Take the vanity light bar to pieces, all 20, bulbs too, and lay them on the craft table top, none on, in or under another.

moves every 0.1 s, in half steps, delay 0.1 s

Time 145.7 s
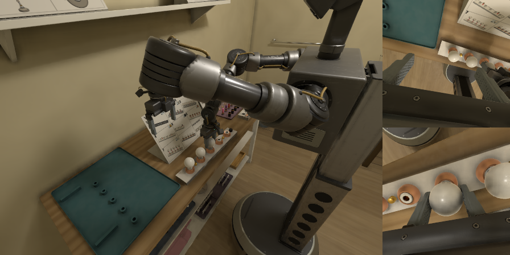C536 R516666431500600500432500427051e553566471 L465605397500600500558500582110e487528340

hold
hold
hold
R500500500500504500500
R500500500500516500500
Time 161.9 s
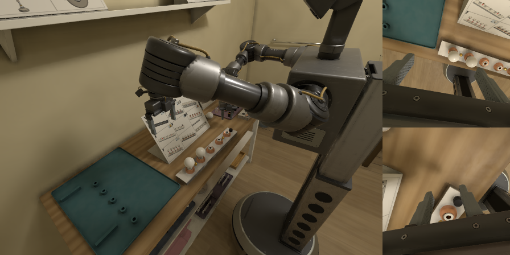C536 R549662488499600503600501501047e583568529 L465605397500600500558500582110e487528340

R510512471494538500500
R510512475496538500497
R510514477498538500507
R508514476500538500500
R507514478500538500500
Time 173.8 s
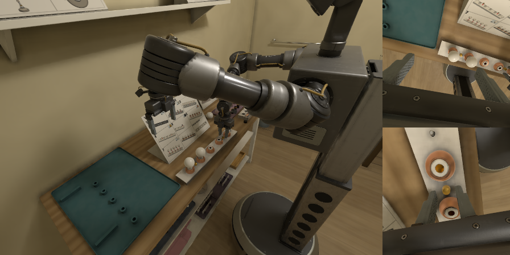C536 R538672457500600500576500435033e565577505 L465605397500600500558500582110e486527340

R500516500
R500510498
hold
hold
hold
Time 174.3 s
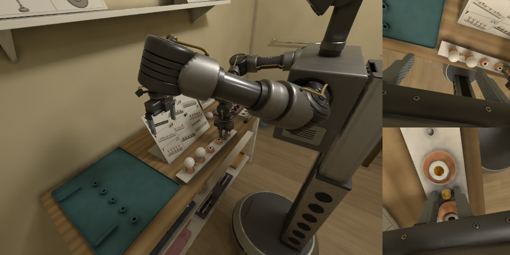C536 R538676457500600500576500435028e565580504 L465605397500600500558500582110e486527340

R500500500500500500495
hold
R500500500500500500495
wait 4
R500500500500500500495
hold
R500500500500500500495
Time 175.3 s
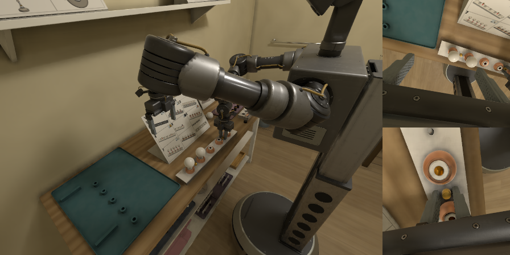C536 R538676457500600500576500435023e565580504 L465605397500600500558500582110e486527340

R500500500500500500495
R500500500500500500495
R500500500500500500495
hold
R502500500500500500495
R502500500500500502504
hold
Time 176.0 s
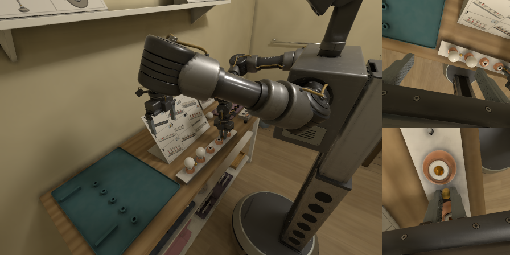C536 R538676457500600500576500435015e565580504 L465605397500600500558500582110e486527340

R500500500500500500500
hold
hold
R500498500
hold
R500496500
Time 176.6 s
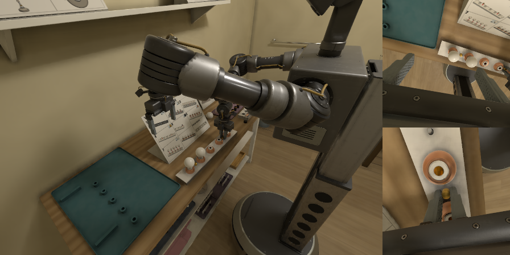C536 R538676457500600500576500435015e565580504 L465605397500600500558500582110e486527340

R500496500
R500494500
R500496500
hold
hold
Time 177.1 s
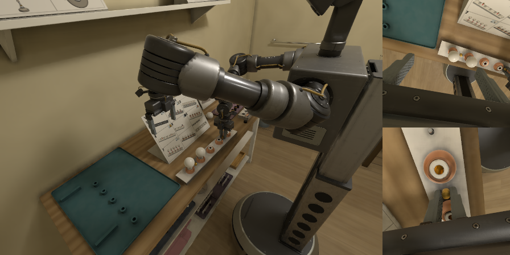C536 R538675457500600500576500435015e565579504 L465605397500600500558500582110e486527340

R500496500
R500490500
R502480500
R506472502
R513468517
R524470534
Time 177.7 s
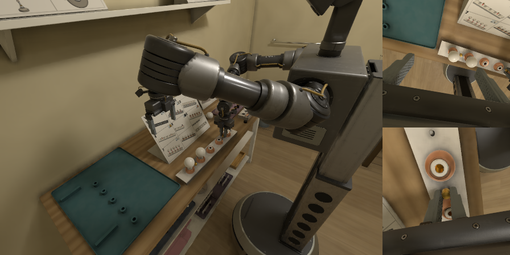C536 R538671457500600500576500435015e565577505 L465605397500600500558500582110e486527340

R538476557
R547482573500498500500e547478569
R553490582
R555496582
R555502580500498498500
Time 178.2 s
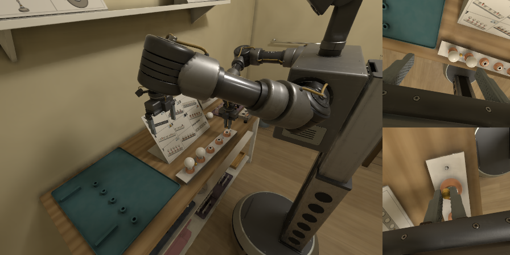C536 R548666471499600500577501436015e574571519 L465605397500600500558500582110e486527340

R553506578
R553514578500498500500e570500559
R553522578500498500500
R551524576500496500500
R551524572
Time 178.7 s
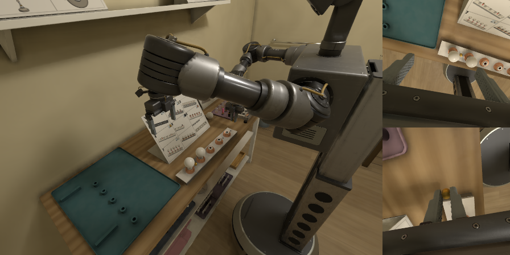C536 R561668492500600500578500437015e592571536 L465605397500600500558500582110e486527340

R548526567500498500500
R546530563500498500500
R537534553
R527536540
R518532525e520514507
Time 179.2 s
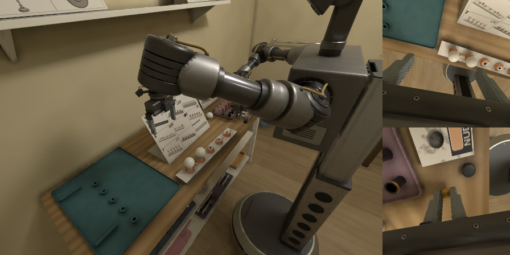C536 R573676508500600500579500439015e610576545 L465605397500600500558500582110e486527340

R511526515
R504516506
R500508502
R500506500
hold
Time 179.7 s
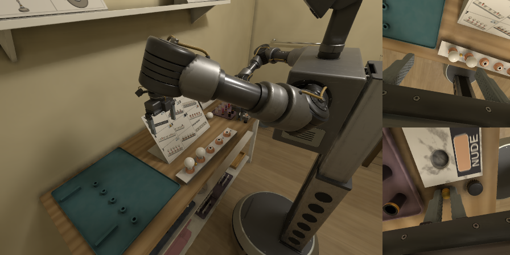C536 R576682512500600500579500439015e614579547 L465605397500600500558500582110e487528340

R500502500
hold
hold
R500500500500500500515
R500500500500500500512
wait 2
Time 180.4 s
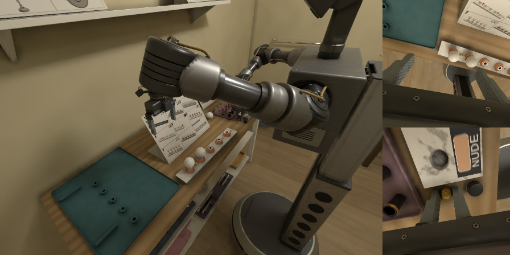C536 R576682512500600500579500439030e613579546 L465605397500600500558500582110e487528340

hold
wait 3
R500494500 L504504502500506500500
R500486498 L510510505500512500496e502490502
R500474500 L516518507500522500500e504486504
R502464500500500500505 L521524509500530500492e503486508
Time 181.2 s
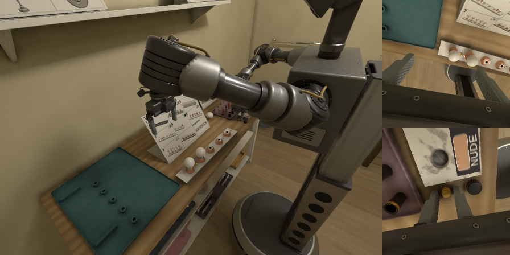C536 R576680512500600500579500439027e614578547 L466606397500600500562500578107e487528340

R512452507 L523530512500536500500
R519444511500500500506 L523530514500540500497
R529434520 L525530514500540500500
R538424525500500500503 L527530512500540500497e497506510
R546424529 L525528512502540500500
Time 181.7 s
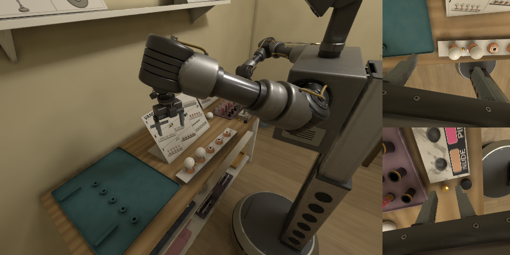C536 R580666515499600500579501439036e619569549 L472614401500600500584500554096e486528343

R550434531500500498503 L525528510500538500496
R554446538 L525528512500538500500
R559452542500500498503 L525532514500540500497
R561456544 L527530514500540500500
R561454544e594476500 L529530514500540500496
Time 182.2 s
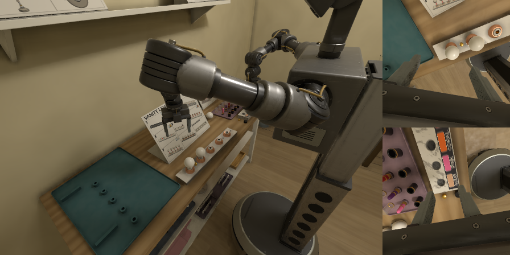C536 R594651524500600500579500439042e639559552 L478621404500600500598500521089e485530346

R559456544 L529528512500540500500e497506518
R557458542500500500503e585482492 L527530512502538500497
R546468533 L527530510500538500500
R531480522 L527530512500540500497
R513492511 L525532512500540498500
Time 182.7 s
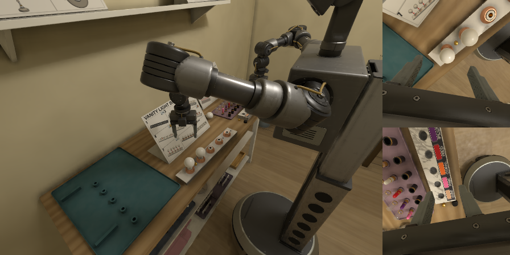C536 R607641534499600500579501439045e661555551 L486629407499600500599501487079e483532351

L523530514500540498496
L523530512500538500500
L525530512500538500497
L525530512502540500500
L527532512500540500500e500514526
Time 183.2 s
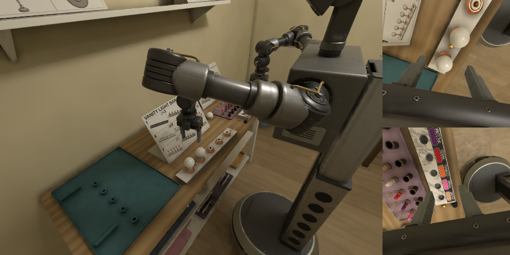C536 R608640535500600500579500439045e664555551 L492637410500600500589500453072e482536357

Re500496498 L525530510500540500500
L521530509500538500496
L518526507500538500500
L516530505500540500500e489536511
L514528507502540500500
